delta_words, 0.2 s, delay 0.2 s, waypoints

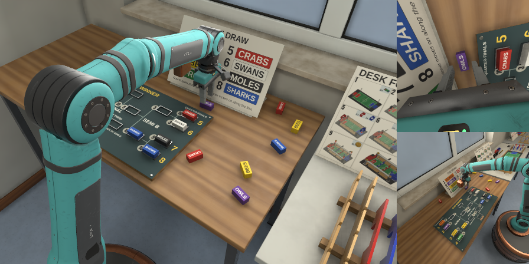R 33 702 879, 0 100 0, -55 0 -83, 42. Camera 1556, 0 71 70, 100 0 0

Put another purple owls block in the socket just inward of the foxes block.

R right 1 down 11 tipaway 0
